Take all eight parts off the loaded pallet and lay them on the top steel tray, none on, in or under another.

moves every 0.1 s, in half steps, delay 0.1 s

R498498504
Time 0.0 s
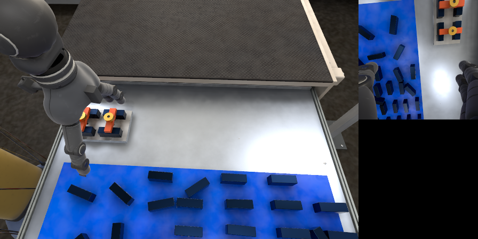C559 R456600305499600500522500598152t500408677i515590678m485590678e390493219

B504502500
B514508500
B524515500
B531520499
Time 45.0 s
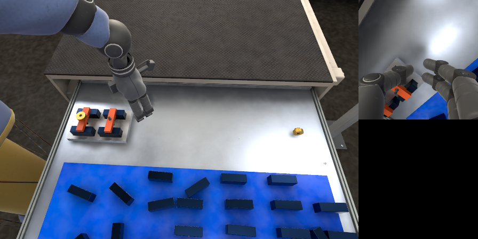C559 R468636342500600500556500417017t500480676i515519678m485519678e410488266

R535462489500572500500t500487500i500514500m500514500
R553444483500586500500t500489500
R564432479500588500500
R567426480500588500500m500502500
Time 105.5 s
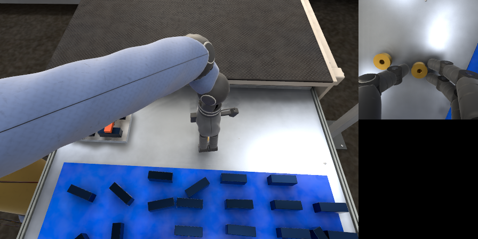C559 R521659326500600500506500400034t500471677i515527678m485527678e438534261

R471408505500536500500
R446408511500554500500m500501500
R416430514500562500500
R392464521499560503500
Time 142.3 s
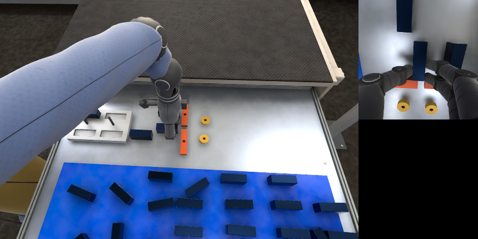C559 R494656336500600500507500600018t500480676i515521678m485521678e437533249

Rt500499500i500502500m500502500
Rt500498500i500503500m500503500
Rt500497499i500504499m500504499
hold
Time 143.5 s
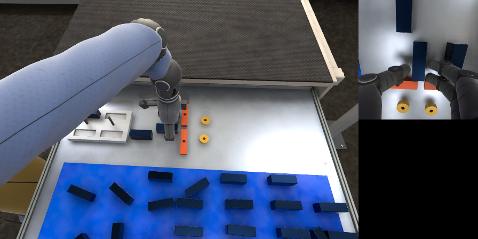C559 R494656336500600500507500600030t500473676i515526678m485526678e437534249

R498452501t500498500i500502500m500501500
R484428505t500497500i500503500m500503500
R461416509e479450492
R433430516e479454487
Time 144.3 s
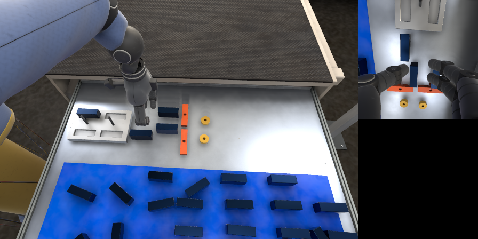C559 R475637340501600500507500600036t500470676i515529678m485529678e431520244

R391500527e500500496
R388502526e502502499
R388502526e503502505
R391502527e503502512
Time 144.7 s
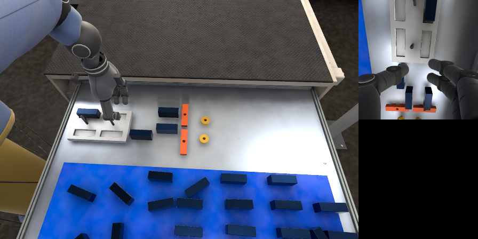C559 R451637345501600500507500600036t500470676i515529678m485529678e430519243

R395502527e503502517
R405502523e504502514
R422500520e504504514
R448500514e503504510
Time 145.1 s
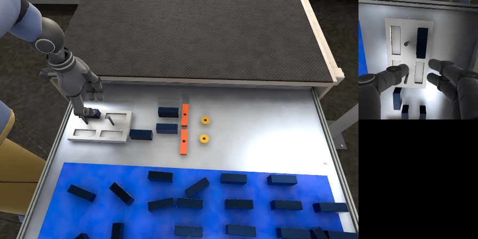C559 R429638350501600500507500600036t500470676i515529678m485529678e430518247

R477500509e503504501
R495500503e502502496
hold
R498498501501500502500
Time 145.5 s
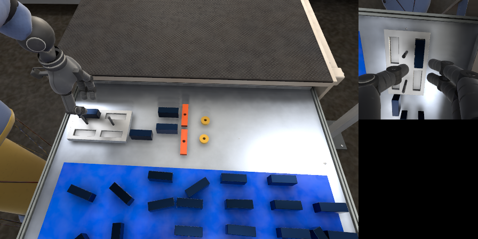C559 R422638351500600500507500600036t500470676i515529678m485529678e430518249

R499518503t500502500i500498500m500499500
R499550503t500508498i500494499m500494499
R499566503t500503500i500497500m500498500
R499560503t500508497i500493498m500493498
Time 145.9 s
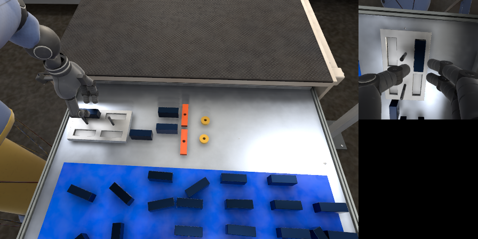C559 R422645351499600500507500600029t500474675i515525678m485526677e432522249

R498540501t500502502i500496501m500497501
R497516502i500497501m500497501
R497504502t500501502i500503501m500503501
Rt500501500i500499500m500499500
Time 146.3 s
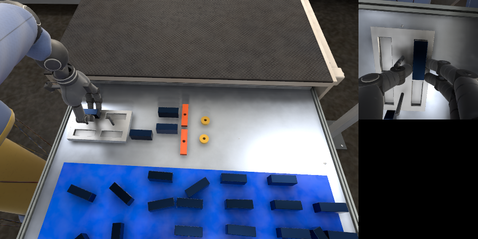C559 R423653351499600500507500600023t500477676i515523678m485523678e435529251

Rt500512495i500489497m500490497
Rt500523489i500479493m500480493
Rt500529486i500476490m500477491
R498482501t500527487e494486497
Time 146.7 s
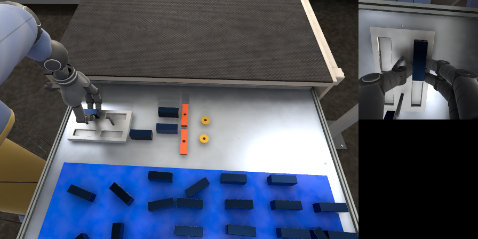C559 R423653352499600500507500600019t500480676i515521678m485521677e436529251

R498460501e487472494
R507442500i500477491m500479492e482464485
R523430500t500525488i500478491
R555440498
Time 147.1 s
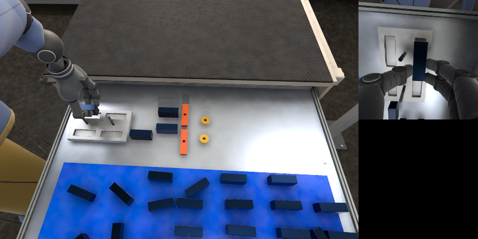C559 R424644351500600500507500600018t500481675i515521678m485521677e433523249

R591464493
R612490493e500500493
R615504495e505506504
R614510496e508514509
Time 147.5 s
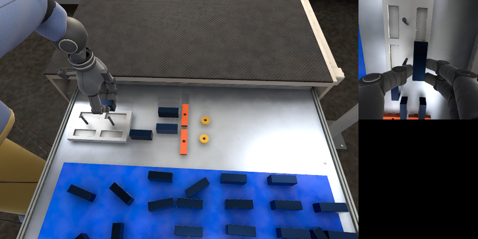C559 R441638350499600500507500600018t500481675i515521678m485521677e431520246

R611514496e511520515
R601514494e510518517
R585514495e510518517
R555510496e508514514
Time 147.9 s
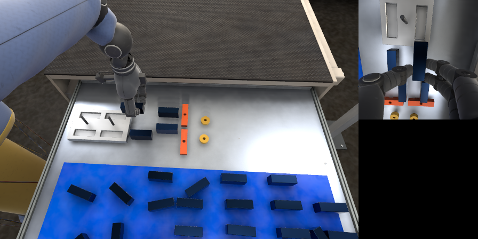C559 R465641348498600500507500600018t500481675i515521678m485521677e433523249

R522502501
R501498502
R497498502
hold
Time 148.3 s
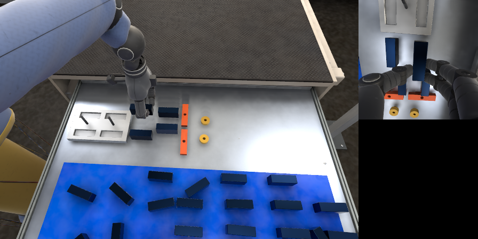C559 R473642348499600500507500600018t500481675i515521678m485521677e433524251

R498514501
R498538501
R498550504
R498548504t500524489m500480492
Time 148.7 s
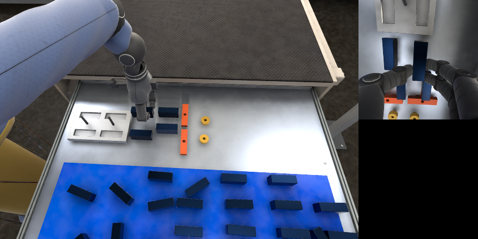C559 R473648348499600500507500600018t500481675i515521678m485521677e435527251

R497536502
R498524501t500523490i500479492m500481493
R498512501t500511496i500490497m500491497e502506503
Rt500499500i500500501m500500501e500502504
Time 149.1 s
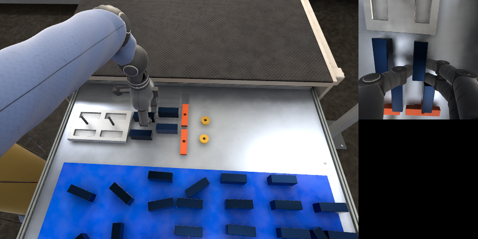C559 R473656348499600500507500600018t500480676i515521678m485521677e437533251

Rt500499500i500502500m500502500
R498500501t500498500i500503500m500503500
Rt500498499i500503499m500503499
hold
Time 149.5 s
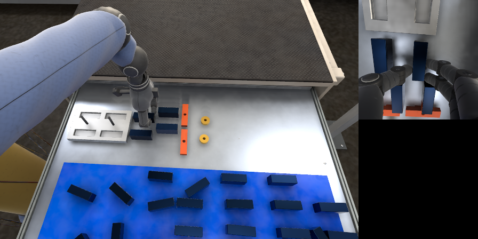C559 R473656348499600500507500600024t500478676i515524678m485523678e437532251

Rt500498500m500501500
Rt500497501
Rt500497501i500501500m500501501
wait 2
R498468501t500499500
R498436501t500495500i500505500m500504500
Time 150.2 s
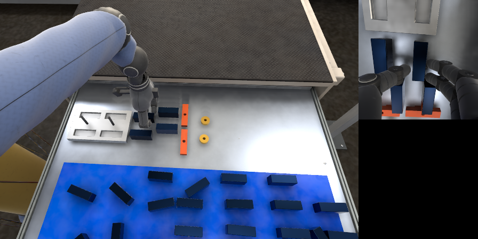C559 R473656348499600500507500600030t500474676i515526678m485526678e437532251

R498410501t500487500i500513500m500513500
R497398502t500486500i500514500m500514500e473440502
R499392503
R499396503e469438506
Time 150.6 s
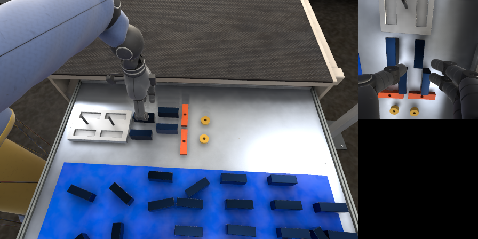C559 R473639348500600501507499600051t500463676i515536678m485536678e432522250

R501412502e462430515
R499436503e466438517
R498464504
hold
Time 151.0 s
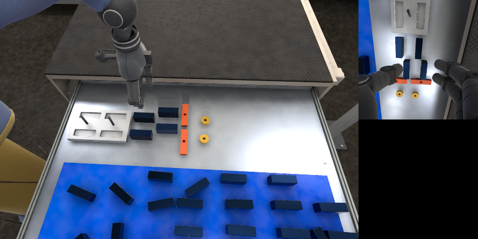C559 R473620348500600501507499600060t500458676i515540678m485540678e424507252

R500500500
hold
hold
hold
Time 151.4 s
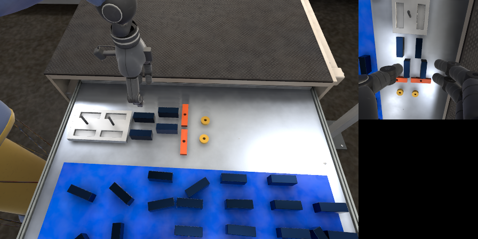C559 R473619348499600501507500600060t500458676i515541678m485540678e424506252

hold
hold
hold
hold
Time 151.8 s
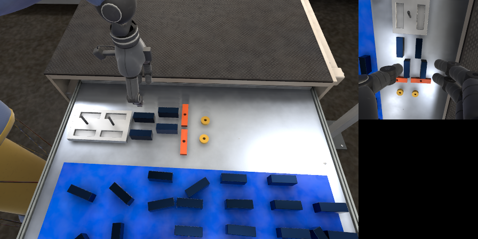C559 R473619348499600500507500600060t500458676i515541678m485540678e424506252

hold
hold
hold
hold
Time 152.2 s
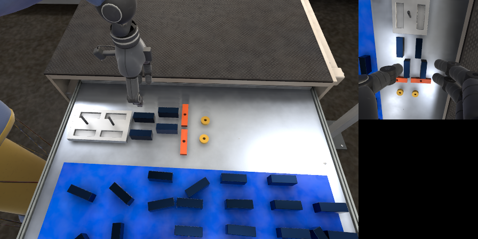C559 R473619348499600500507500600060t500458676i515541678m485540678e424506252

hold
hold
hold
hold
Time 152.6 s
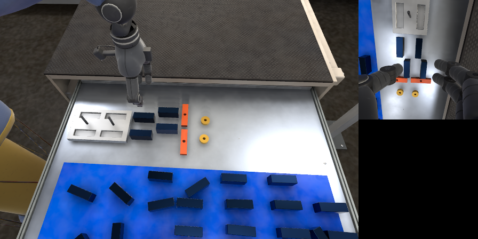C559 R473619348499600500507500600060t500458676i515541678m485540678e424506252

done
